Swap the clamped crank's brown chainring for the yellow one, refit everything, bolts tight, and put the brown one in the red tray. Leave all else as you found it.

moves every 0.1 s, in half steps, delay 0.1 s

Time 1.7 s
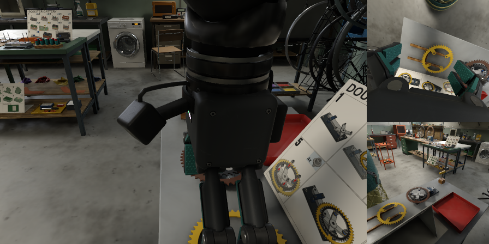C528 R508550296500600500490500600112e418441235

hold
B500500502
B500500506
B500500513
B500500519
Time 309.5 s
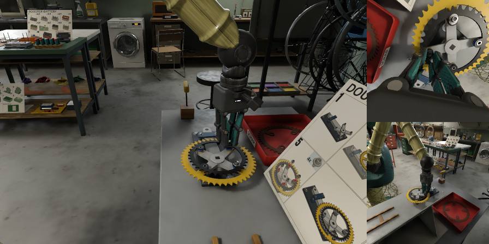C528 R529585386500600500416500446017e439450364

R491498492501408501500e530482415
R496498493501432501500
R497498497500466500500
R499498499500490500500
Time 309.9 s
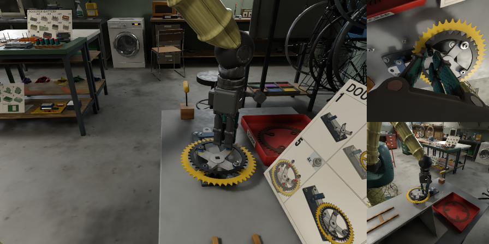C528 R528585385500600500463500407017e444447351

hold
hold
R500500500
R499500501500502500491
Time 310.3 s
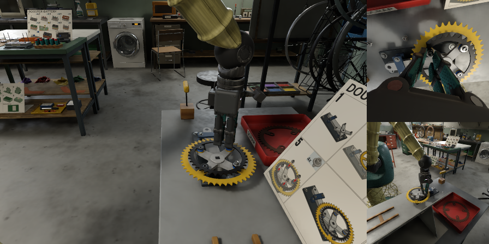C528 R528584385500600500464500407017e445447350

R500500503500522500500
R503500506500556500500
R507500510499586499500e468516584
R510500510499604499500e460524606
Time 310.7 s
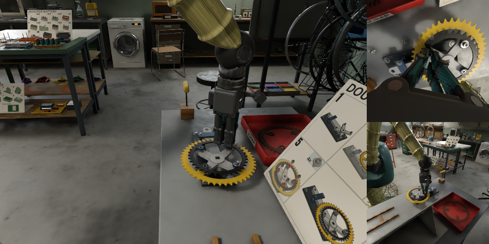C528 R529585385499600500440500420009e441449360

R511500508499614499497e461532608
R514500506499618499504e466540606
R516500501499618499500e468548604
R516500498499616499500e471552598
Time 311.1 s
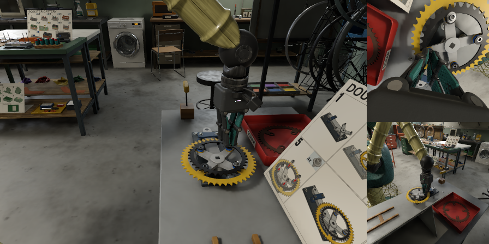C528 R531585387499600500402499483009e436454376

R514498494497616497500e474556592
R513498493497616497500e478558588
R510498490499616499500e481560582
R508498489497616500500e485560575
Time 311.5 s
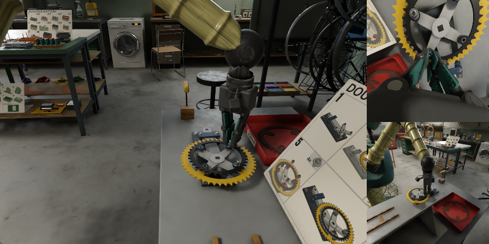C528 R534585386500600501432499573009e430469399

R504498487497616500500e486560568
R501498487496616499500e486560562
R497498486497616500500e488560558
R496498487499616499500e489560554
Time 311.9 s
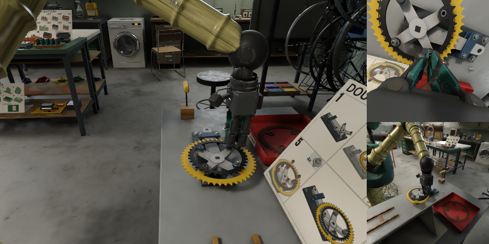C528 R535585383500600500514500599009e428481413

R491500489499614499500e488556547
R490500490497612500500e489556543
R487500493499612501500e490554541
R487500496500610500500e490552538
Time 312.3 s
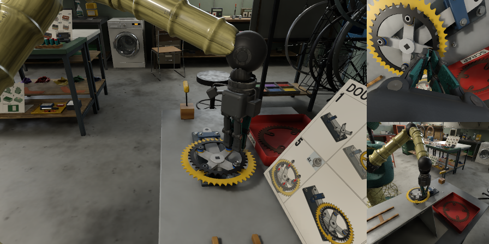C528 R534585380500600500578500562009e426490420

R486500497500610500500e489552534
R487500502499608501500e489550531
R486500503499606501500e489548528
R487500504500606500500e488546527
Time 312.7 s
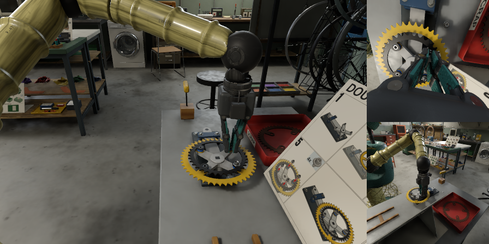C528 R531585380500600500599500484009e423501428

R489500506500606500500e490544524
R489500509500604500500e489542523
R492500511500602500500e492542520
R493500510500590500500e496536516
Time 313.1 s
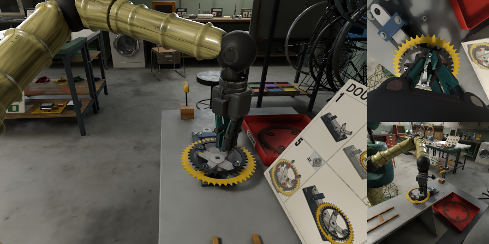C528 R528585382501600500549500413008e420513434

R496500510499574501500e497528511
R497500506500546500500e499518507
R497500503501518501500
hold
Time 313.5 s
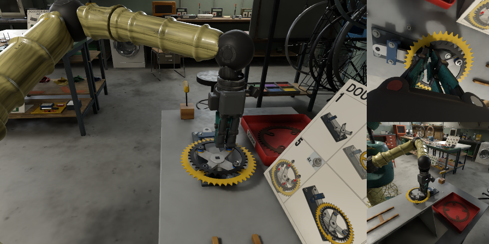C528 R528585383500600500505500400008e420517436

hold
R499500496500464500514
R500500492500428500509e503474489
R501500490500410500500
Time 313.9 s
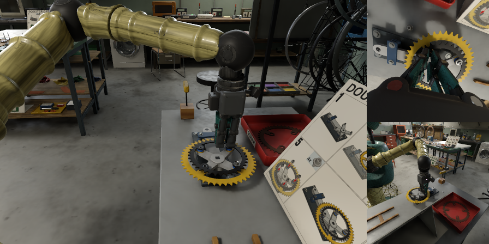C528 R528585383500600500522500402013e420515435

R506500489500402500500e507462482
R508498489500398500500e511460480
R510498490500396500500e514458477
R511498494500394500500e511454474
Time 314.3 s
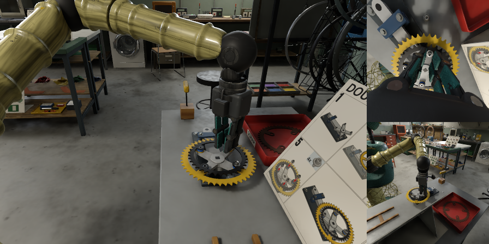C528 R530585380500600500582500443017e422506430

R511500497500394500500e512456473
R513500498500394500500e512454470
R514498503500392500500e512452467
R513498504500390500500e511450466
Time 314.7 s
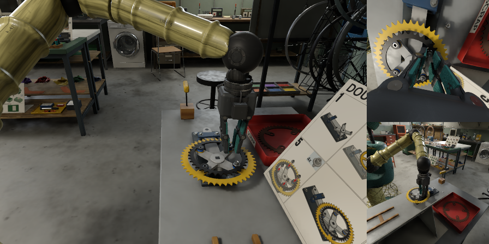C528 R532585380500600500598500520017e425496424

R510498507500388500500e510450465
R509498511500388500500e508450463
R507498513500388500500e507448459
R504500513500386500500e507446453
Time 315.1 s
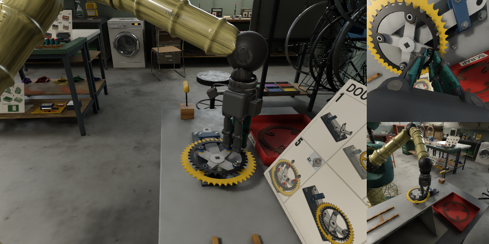C528 R535585382500600500549500587017e427484415

R500500514500384500500e507444450
R497498514501384499500e507444448
R494496514501384499500e508444443
R492498514500384500500e509444436
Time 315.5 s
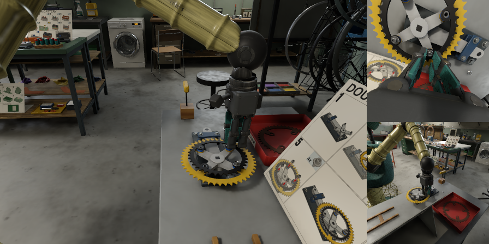C528 R535585385500600500464500593017e429472404

R490498510500384500500e512444431
R489498509500384500500e515444425
R486498506500384500500e518444419
R483498503501384501500e522448412
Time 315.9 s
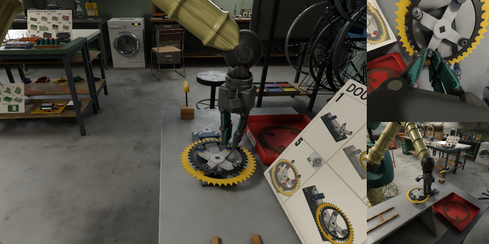C528 R533585387500600500409500542017e431463392

R484498499501384501500e525452406
R486500494500384500500e529456402
R487498493500384500500e533462398
R489498492500390500500e534470399
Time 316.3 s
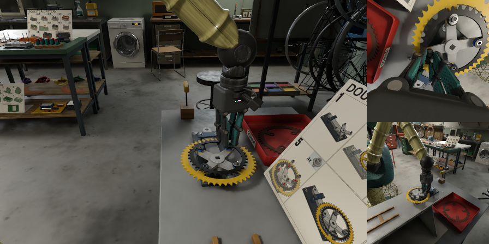C528 R529585386500600500416500446017e438451366

R491498492500410500500e530480415
R493500493500434500500e525488438
R497500497500464500500e515494467
hold
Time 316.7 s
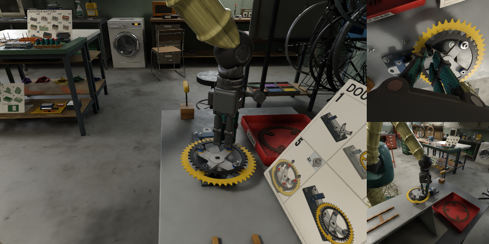C528 R528585385500600500463500407017e443447353

R500498500
hold
hold
R500500500500506500490
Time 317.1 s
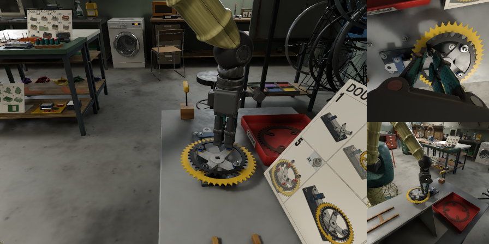C528 R528585385500600500464500407017e443447352

R501500504500534500500
R503498508500568500500e474514564
R507498510500594500500e467522591
R510498510500610500500e464530602
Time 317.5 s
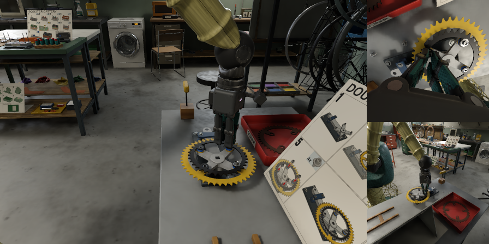C528 R529585386500600500434500425009e439450364

R513500507500616500500e464538605
R514500506499616499500e467546602
R516500501499616499500e473550596
R516500498499616499500e477554592
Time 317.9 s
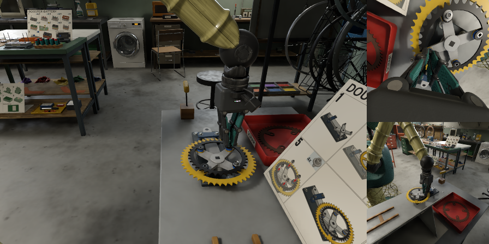C528 R531585387499600500400499503009e433459386

R514500494499616499500e481556585
R511500491499616499500e484558579
R510500490499616499500e487560574
R507502487496616499500e488560569
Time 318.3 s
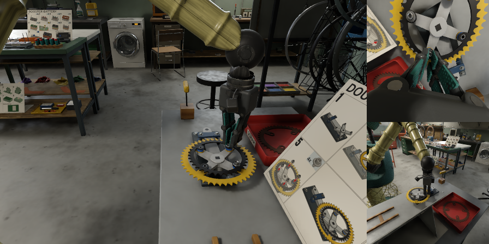C528 R534585386499600501439499579008e430471402

R504500487496616499500e488560564
R501500484499616499500e491560558
R497500486499614499500e489560554
R494500486499614499500e489558548
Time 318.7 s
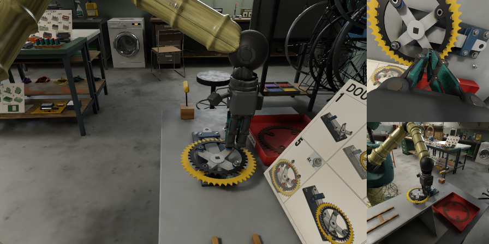C528 R535585383499600501523499597008e428484415

R491502489497614500500e489556545
R490502490497612500500e490554541
R487502493497612500500e488554538
R487502496499612499500e488554535
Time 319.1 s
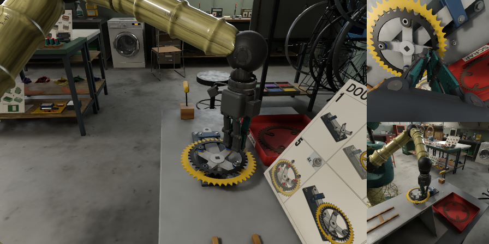C528 R533584380500600500589500547008e425495423

R487502499500608500500e489552534
R487502502499606501500e489548531
R487502504499606501500e489548528
R489502506500606500500e488548527
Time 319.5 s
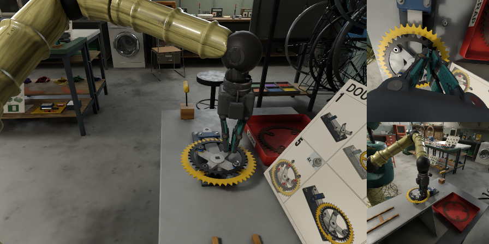C528 R531584380500600500597500476008e423503429

R489502509500606500500e490546524
R492502511499604501500e490542521
R494502511499598501500e493538518
R496502510500584500500e494532514
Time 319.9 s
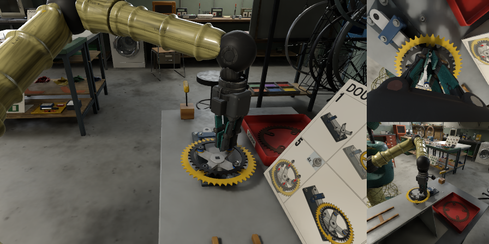C528 R528584382500600500551500414008e421513434

R497502509500564500500e497526511
R499502504500534500500
hold
hold
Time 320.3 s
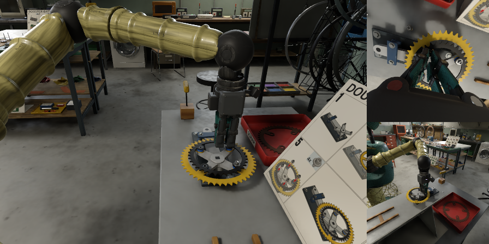C528 R528585383500600500505500400008e420518436

R499502496500466500509
R500502492500430500500e504472487
R503502489500408503500
R506500489499400501500e511462480
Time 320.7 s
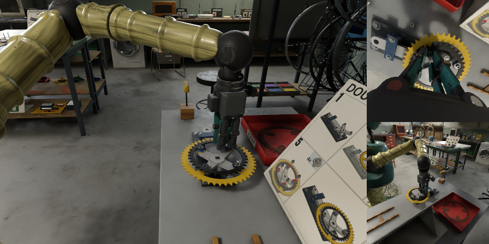C528 R528585382500600500538500407017e421513434

R507498487500398500500e510462482
R510498490500396500500e510458479
R511498494500394500500e511454474
R513500496500394500500e512456473
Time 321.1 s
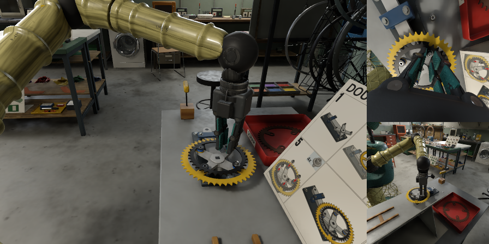C528 R530585380500600500592500461017e423504429

R513498498500394500500e514454472
R513498501500392500500e512454470
R511500506500390500500e512452467
R511500508500390500500e510452465
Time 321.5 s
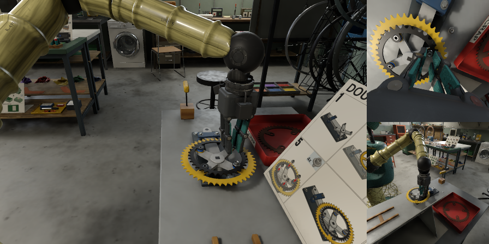C528 R533585380500600500591500541017e426494423

R510498510500390500500e510450462
R506498511500386500500e508448460
R504498513500384500500e507446456
R500498514500384500500e508446452
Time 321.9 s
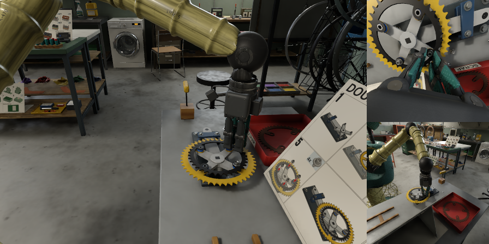C528 R535585382500600499529501596017e428483414

R497498514501384501500e507446448
R494498514501384501500e508444443
R493498513500384500500e509442439
R490498510501384499500e509442433
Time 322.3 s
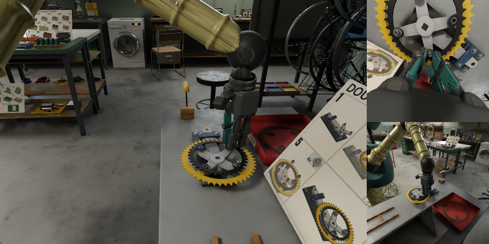C528 R534585385499600500444500583017e430470402

R487500507501384499500e512444428
R486498506500384500500e516444421
R486498503500384500500e520446414
R484498499501384501500e523450408
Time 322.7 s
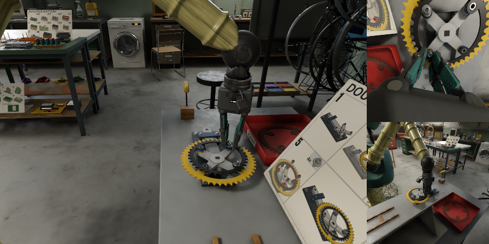C528 R532585387500600500400500509017e433458384

R484498496501384501500e527456404
R487498493500386500500e532460399
R489500492500390500500e534466399
R491500492500408500500e532476416
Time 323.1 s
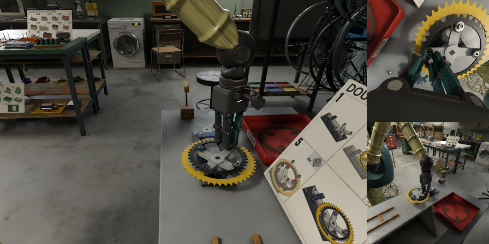C528 R529585386500600500429500429017e440450363

R493500493500434500500e523486439
R497498497500466500500e512494467
hold
hold
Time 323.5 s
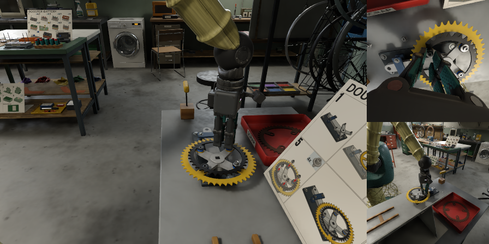C528 R528585385500600500463500407017e443448355

R499500501500506500490
R501500504500534500500
R503500508500568500500e477514564
R507500510500594500500e465524589
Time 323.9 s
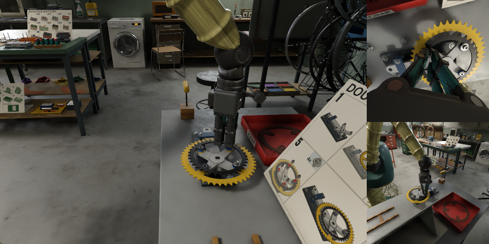C528 R528585385500600500454500411009e442448357

R510500510500610500500e464534602
R513500507499616499497e466540604
R514500506499616499504e470546602
R514500500499616499500e474552598
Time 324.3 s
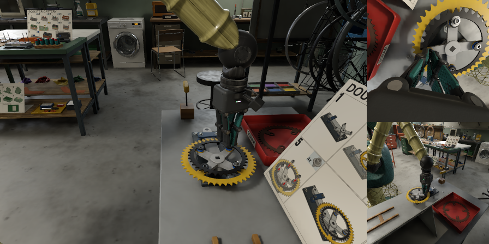C528 R531585387499600500402499481009e434457382

R514500497499616499500e477556592
R514500494499616499500e480560586
R511500491499616499500e484562579
R508502489499616499500e486560571
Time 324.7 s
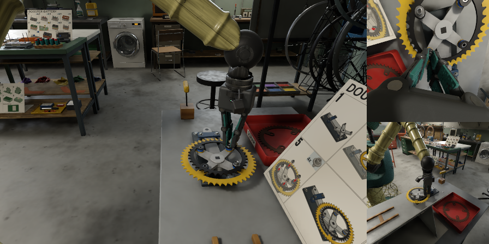C528 R534585386499600501423499564008e430470400

R507502487497616500500e489560565
R503500486497616500506e491562561
R500500486497616500500e489560557
R497500486497616500500e491558552
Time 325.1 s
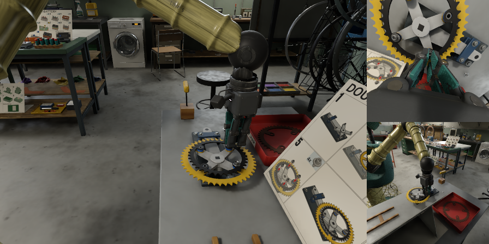C528 R535585384499600501490499599008e428479410

R494500486497616500500e489558548
R491500489497614500500e488556544
R490500490497612500500e489554540
R487500493499610499500e488552538
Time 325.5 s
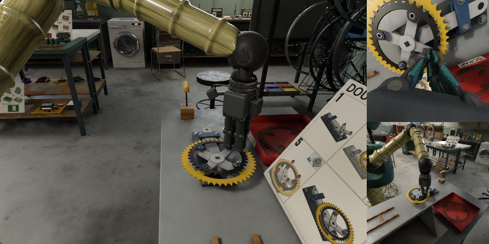C528 R534585381500600500577500564008e426494422

R486500494500610500500e488550535
R484500499499610501500e489550531
R484500502499608501500e489548528
R487500504499606501500e488544527
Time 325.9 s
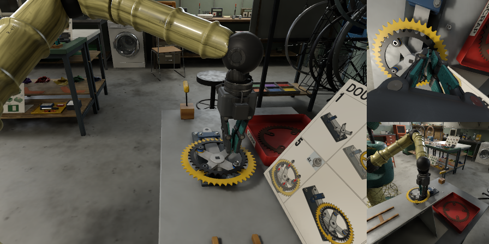C528 R531585380500600500599500486008e423504429

R487500507499606501500e490544524
R489502509500604500500e492546523
R492502511500602500500e492542520
R494502511500598500500e494538517
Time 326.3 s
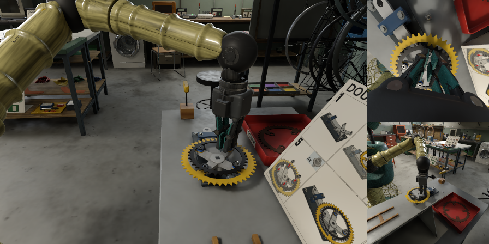C528 R528585381500600500559500419008e421514434

R496502510500584500500e496532513
R497502509500564500500e500524508
R499502504500534500500e500514506
R500502503500510500500
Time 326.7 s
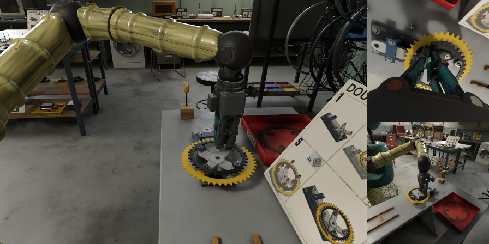C528 R528585383500600500506500400008e420519437

hold
hold
R500500500501500501514
R499498501
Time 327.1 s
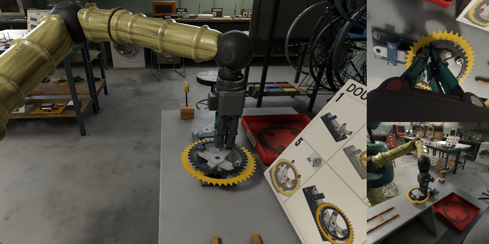C528 R528585383500600500504500400008e420519437

R499486499
R499474501500492500500
R501474507500458500500
R506482520500422500500
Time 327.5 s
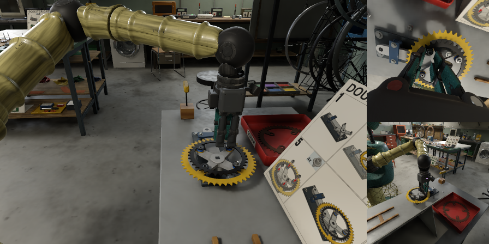C528 R528582383500600500506500400022e420517436

R512488531500400500500e493460485
R515496542500390500500e494468486
R517500548500388500500e497470486
R519500552501388499500e500470486
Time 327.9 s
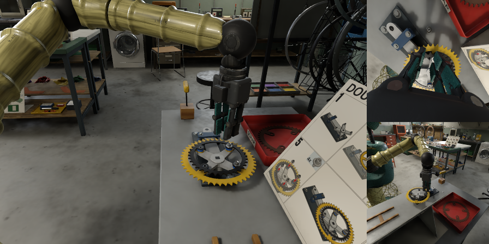C528 R531580391500600500577500436022e418507432

R520498554501388499500e503468483
R522498558500388500500e507468482
R523498559500388500500e510470482
R522498561503388500500e513470482
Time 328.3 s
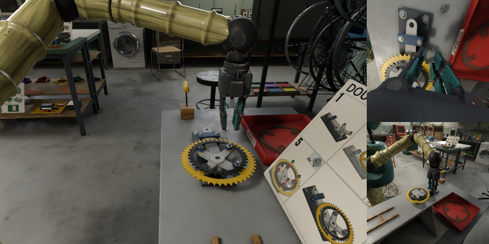C528 R535580404500600499599500516022e420501428

R519498563503388500500e513472482
R518500568501388499500e514472480
R515504571500388500500e514474480
R513510569500392500500
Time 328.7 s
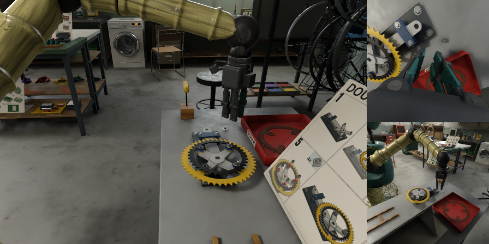C528 R539580416500600500562500579022e422496425

R509540556501412499500e531466469
R505568541503436500500e543458459
R502570521503464500500e537480474
R500554506501488499500e520502494
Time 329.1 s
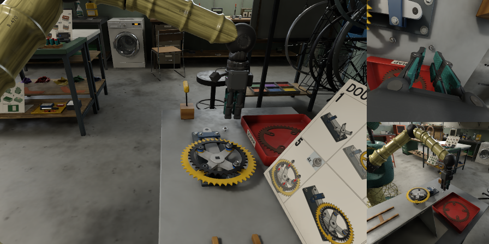C528 R541590429499600500496500600022e431489418

R496530501
R499508499
hold
hold
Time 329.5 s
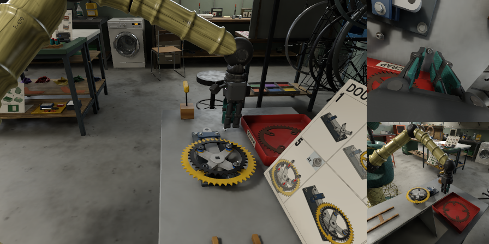C528 R541596430500600500493500600022e432490418

R496510501
R496518501
R497514500
hold
